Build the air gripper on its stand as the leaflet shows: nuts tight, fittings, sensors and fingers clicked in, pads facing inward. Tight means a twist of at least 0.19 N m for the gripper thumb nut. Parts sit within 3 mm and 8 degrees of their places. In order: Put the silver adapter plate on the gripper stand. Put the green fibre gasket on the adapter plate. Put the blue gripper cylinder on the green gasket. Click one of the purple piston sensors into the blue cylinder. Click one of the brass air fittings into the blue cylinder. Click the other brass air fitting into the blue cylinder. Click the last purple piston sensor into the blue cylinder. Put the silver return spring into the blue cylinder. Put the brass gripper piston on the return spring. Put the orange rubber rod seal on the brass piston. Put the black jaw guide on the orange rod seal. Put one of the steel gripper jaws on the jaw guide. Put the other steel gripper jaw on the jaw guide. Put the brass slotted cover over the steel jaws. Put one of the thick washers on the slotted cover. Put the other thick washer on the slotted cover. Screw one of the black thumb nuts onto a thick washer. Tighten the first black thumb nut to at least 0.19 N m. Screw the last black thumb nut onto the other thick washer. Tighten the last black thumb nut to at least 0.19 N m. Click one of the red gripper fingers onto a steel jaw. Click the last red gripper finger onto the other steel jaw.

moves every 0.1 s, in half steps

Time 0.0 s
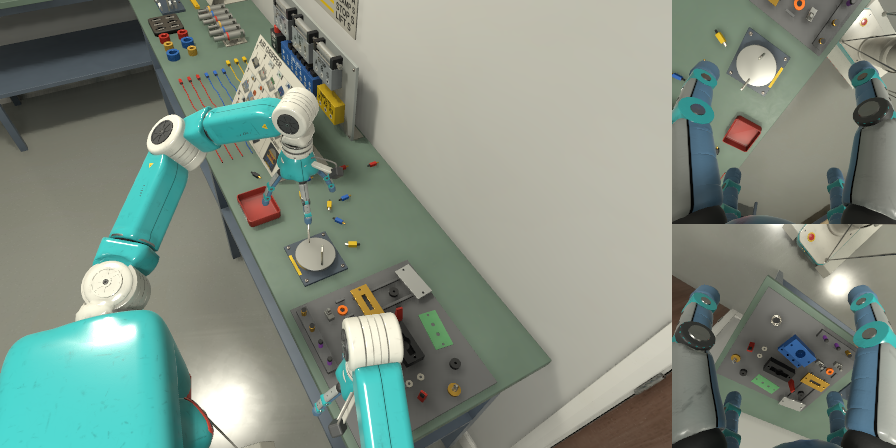C551 R513690314500600500471500596126t500427623i572500623m500572623r428500623e516668249 L483680418500600500529500404126t500573623i573500623m500427623r427500623e420659432

R498498499 L498498499
R498492499 L498492499
R498482499e498486499 L498482499e500486500
R496468498e498472499 L496468498e498472499
R496458498e498462499 L496458498e498462499
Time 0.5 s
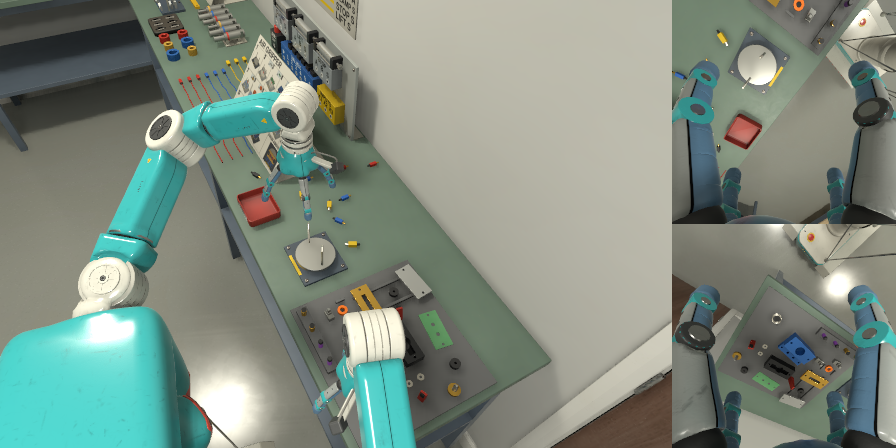C551 R513685314500600500471500596126t500427623i572500623m500572623r428500623e515664249 L483675418500600500529500404126t500573623i573500623m500427623r427500623e420656432

R496450498e496454500 L496448498e501456498
R497442501e495450502 L498442499e502452496
R498448499e497454503 L498448499e501456498
R498454499e498458499 L498456499e500458500
R498454499e498458499 L500454500e500458500
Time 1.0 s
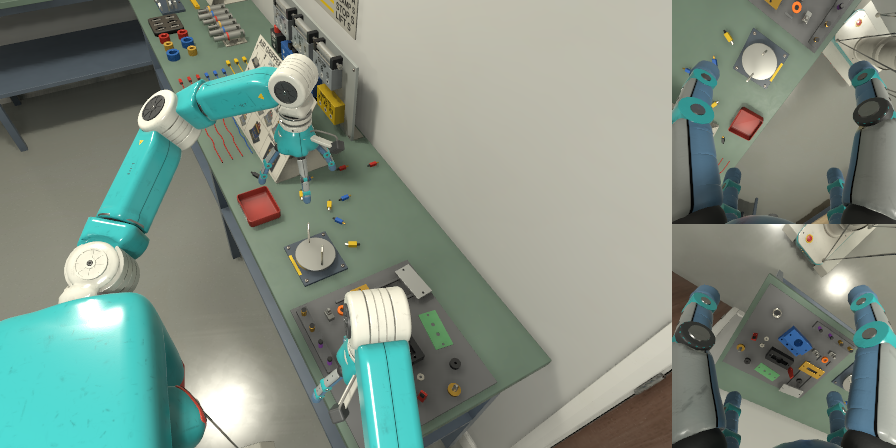C551 R513672314500600500471500596126t500427623i572500623m500572623r428500623e514652249 L483662418500600500529500404126t500573623i573500623m500427623r427500623e420643432

R498452499e497456501 L500450500e501456498
R498456499e498458499 L498456499e498458499
R498460499e498460499 L496460498e497462501
R498458499e500460500 L498458499e500462500
R498456499e500460500 L498456499e500458500
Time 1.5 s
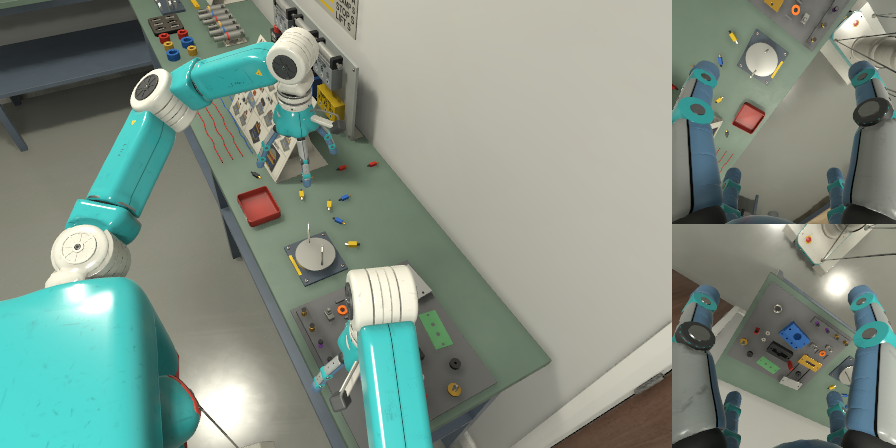C551 R513661314500600500471500596126t500427623i572500623m500572623r428500623e514640249 L483651418500600500529500404126t500573623i573500623m500427623r427500623e420632431

R498454499e500458500 L498454499e498456499
R498456499e500458500 L498454499e498458499
R498462499e501462498 L498462499e497462501
R498474499e501474498 L498474499e497470503
hold
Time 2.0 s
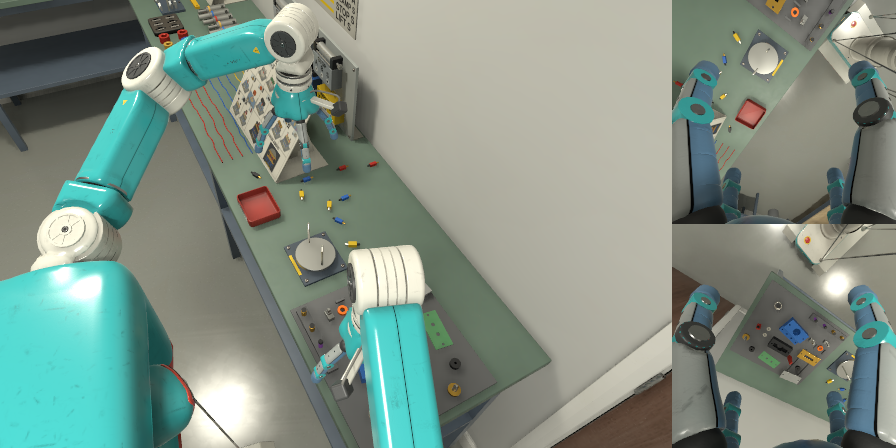C551 R513652314500600500471500596126t500427623i572500623m500572623r428500623e514630249 L483642418500600500529500404126t500573623i573500623m500427623r427500623e420621431

R498494499
hold
hold
hold
hold
B500500504
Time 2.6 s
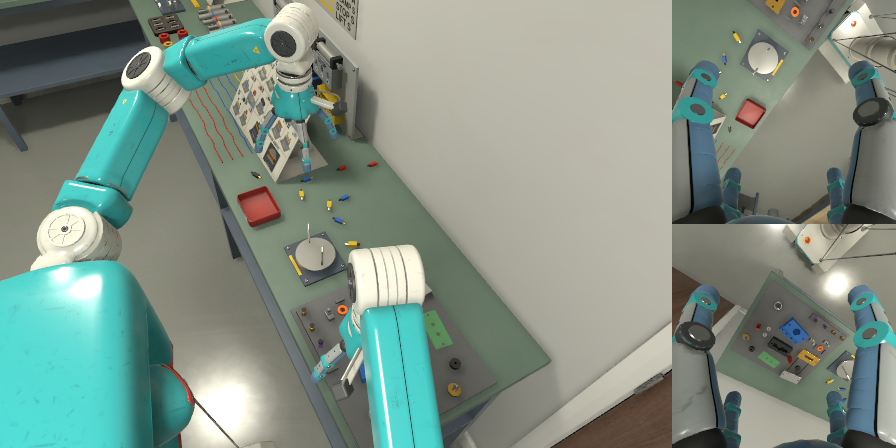C551 R513652314500600500471500596126t500427623i572500623m500572623r428500623e514630249 L483642418500600500529500404126t500573623i573500623m500427623r427500623e420621431

B500500511
B500500520
R495496502 L493496501 B500501528
B500502535
B500503541
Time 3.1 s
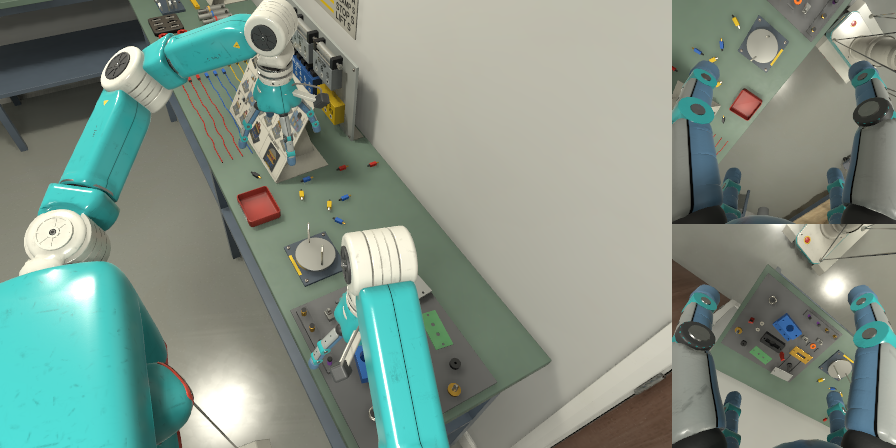C551 R511652321500600500463500593126t500427623i572500623m500572623r428500623e517630256 L473642422500600500537500407126t500573623i573500623m500427623r427500623e409621431

B500504548
B500506554
L497496501 B500507559
L496496500 B500510563
B500512567
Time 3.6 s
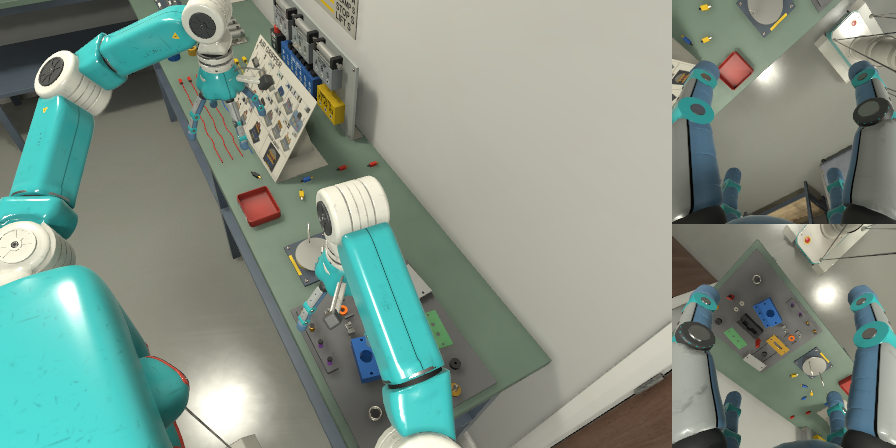C551 R504652339500600500445500583126t500427623i572500623m500572623r428500623e524630277 L445642430500600500555500417126t500573623i573500623m500427623r427500623e381621425

R497496501 B501514570
B501517573
B501519575
B501522576
B502525579
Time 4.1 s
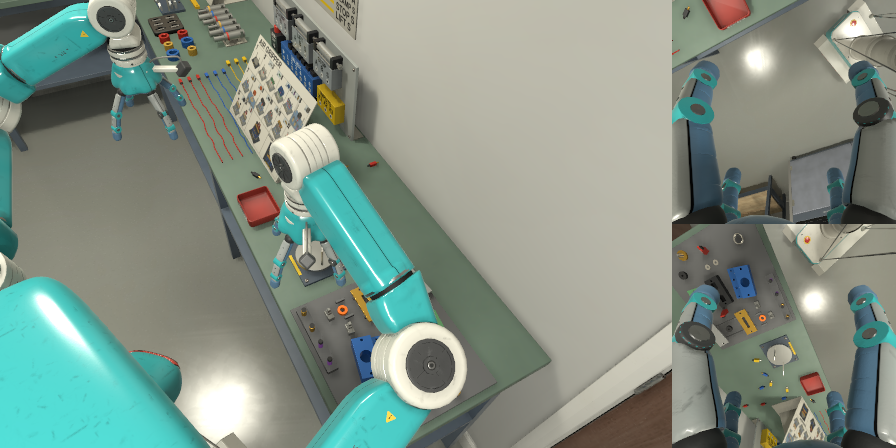C551 R488652361500600500424500564126t500427623i572500623m500572623r428500623e525630307 L407642432500600500576500436126t500573623i573500623m500427623r427500623e346621409

L498496499 B503527582
R497498501 B505530580
B505533570
B506536563
B505538557
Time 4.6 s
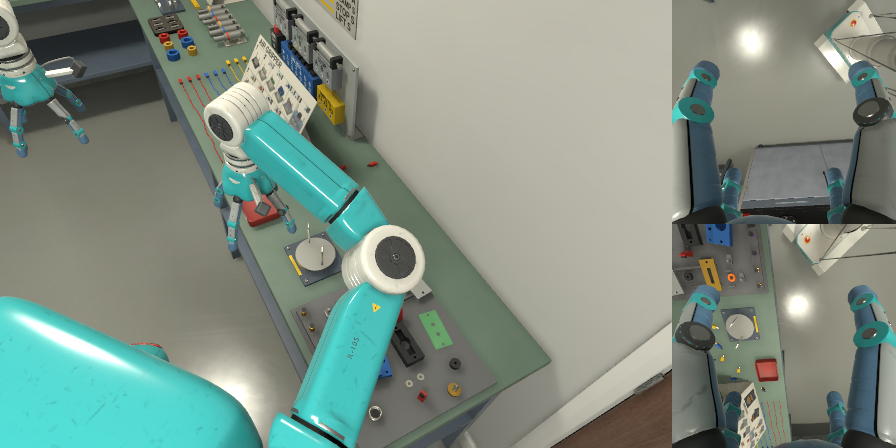C551 R464652382500600500406500535126t500427623i572500623m500572623r428500623e516630343 L363642421500600500593500464126t500573623i573500623m500427623r427500623e314621380

L500498500 B504541553
B504543549
B504545545
B503547537
B502549532
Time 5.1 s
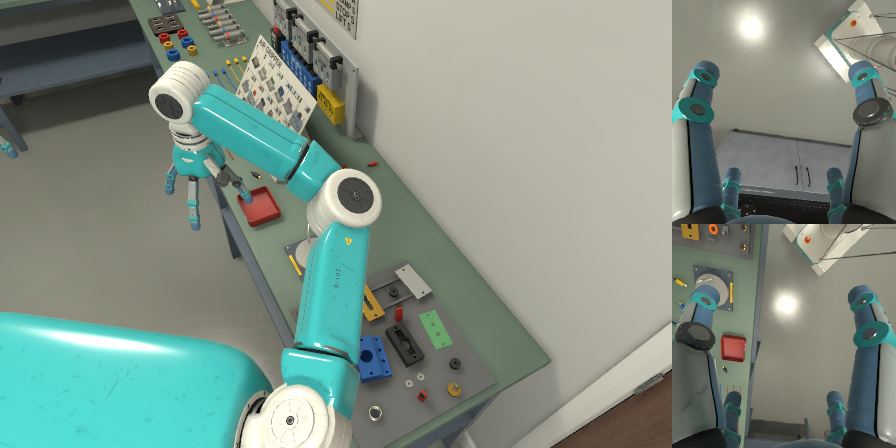C551 R442652392500600500401500511126t500427623i572500623m500572623r428500623e503630368 L335642406500600500599500489126t500573623i573500623m500427623r427500623e298621353

B502552525
B501553520
L500496500 B501555512
L504496502 B500556510
B499557501
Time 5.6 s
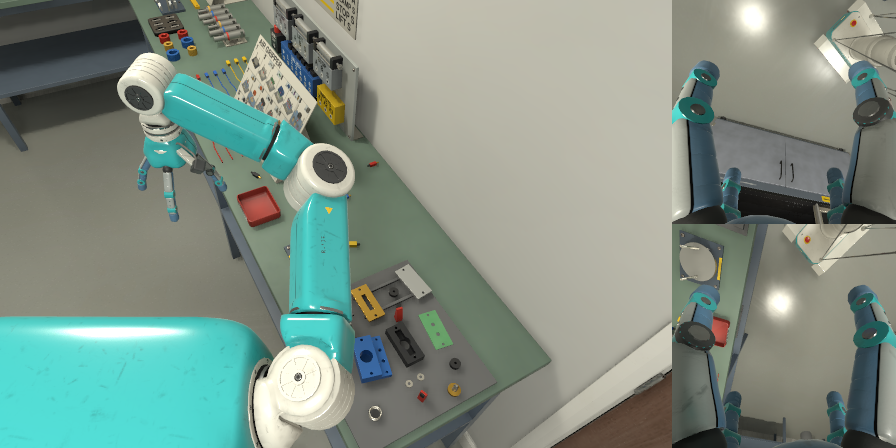C551 R431652397500600500400500498126t500427623i572500623m500572623r428500623e494630380 L323642397500600500600500502126t500573623i573500623m500427623r427500623e293621339

R502496496 B498558493
B502557499
B513557504
B528557489
L500504515 B540556482
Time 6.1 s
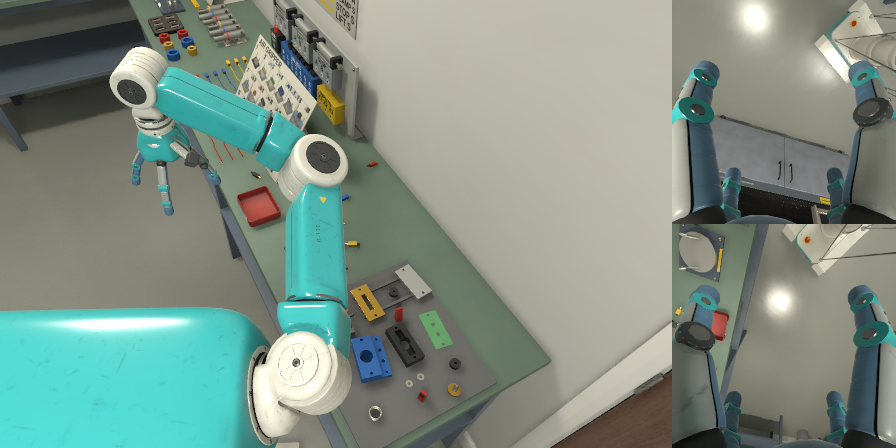C551 R427652402500600501400500496126t500427623i572500623m500572623r428500623e491630389 L319641399500600501600500504126t500573623i573500623m500427623r427500623e291621343

B548555479
R504498506 B550554478
B546553478
L499494488 B537553477
B524553477
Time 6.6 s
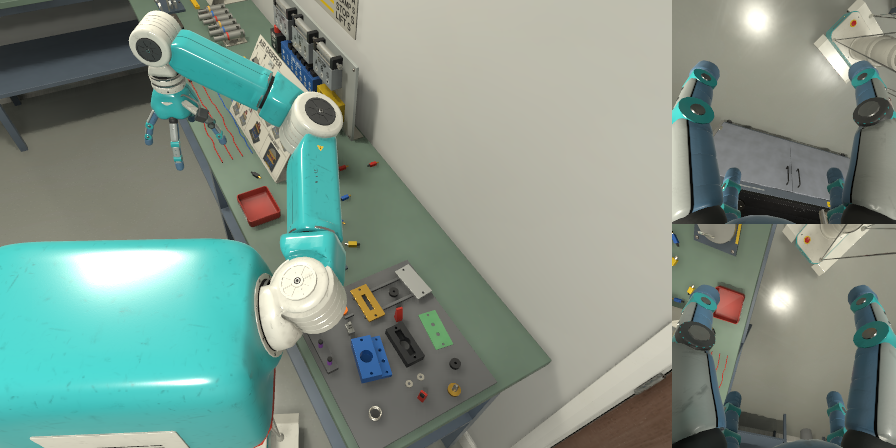C551 R426652430500600500400500495126t500427623i572500623m500572623r428500623e490630414 L318642427500600500600500505126t500573623i573500623m500427623r427500623e290621368

B509553474
R502496490 B501553465
B498551464
B496548469
B496547453
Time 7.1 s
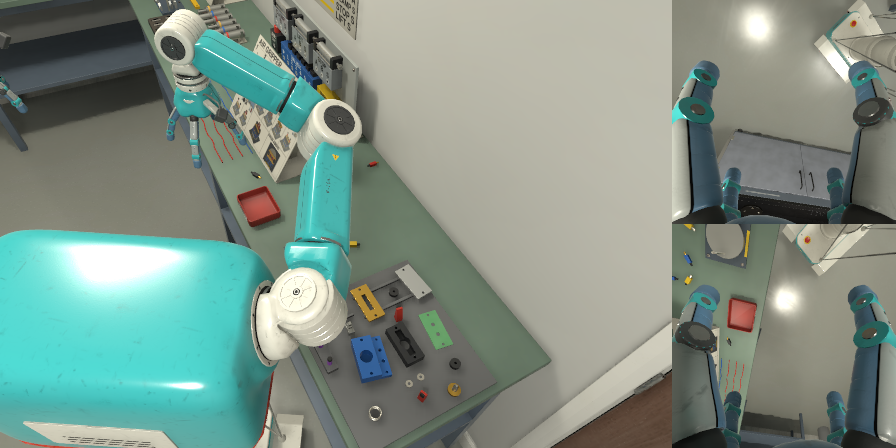C551 R438652429500600500400500508126t500427623i572500623m500572623r428500623e499630407 L331642440500600500600500492126t500573623i573500623m500427623r427500623e295621387

L503498503 B496546448
B496543448
L502496496 B495540449
R498496499 B496538452
B497535461
